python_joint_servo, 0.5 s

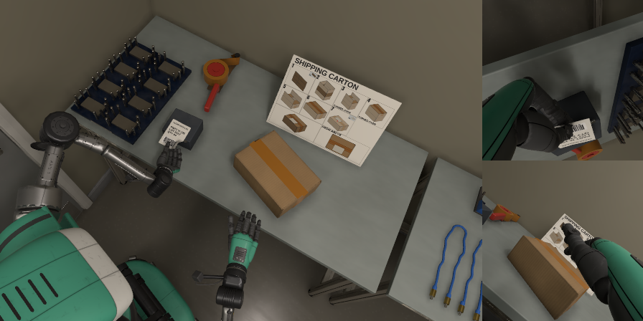R joints 13 40 -14 135 36 -45 9, 492 -94 977, 51 34 -79, 65 45 62, 0, tips 55 104 75, 21 110 122, 4 111 124, -13 109 121, -32 103 103. L joints 110 51 -129 119 -147 87 125, 518 330 900, 73 69 0, 0 0 100, 0, tips 14 -39 124, 21 -49 125, 4 -53 125, -12 -47 121, -28 -49 110. Torso joints 232. Base. Camera 242 -241 2122, 33 26 -91, 74 -66 8
right.servo_j([0.231, 0.693, -0.252, 2.352, 0.627, -0.786, 0.165])
right.gripper.move(0.000)
right.move_thumb(0.055, 0.104, 0.075)
right.move_index(0.021, 0.110, 0.122)
right.move_middle(0.004, 0.111, 0.124)
right.move_ring(-0.013, 0.109, 0.121)
right.move_little(-0.032, 0.103, 0.103)
left.servo_j([1.914, 0.895, -2.253, 2.071, -2.561, 1.515, 2.188])
left.gripper.move(0.000)
left.move_thumb(0.014, -0.039, 0.124)
left.move_index(0.021, -0.049, 0.125)
left.move_middle(0.004, -0.053, 0.125)
left.move_ring(-0.012, -0.047, 0.121)
left.move_little(-0.028, -0.049, 0.110)
torso.move(0.232)
base.move(0.000, 0.000, 0.000)

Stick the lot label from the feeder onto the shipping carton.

right.servo_j([0.235, 0.693, -0.250, 2.355, 0.629, -0.790, 0.167])
right.move_thumb(0.056, 0.103, 0.075)
right.move_index(0.022, 0.111, 0.122)
right.move_ring(-0.013, 0.110, 0.121)
right.move_little(-0.033, 0.105, 0.102)
left.servo_j([1.992, 0.932, -2.222, 2.151, -2.506, 1.564, 2.128])
left.move_thumb(0.016, -0.050, 0.121)
left.move_index(0.020, -0.047, 0.124)
left.move_middle(0.004, -0.051, 0.124)
left.move_little(-0.027, -0.049, 0.110)
torso.move(0.231)
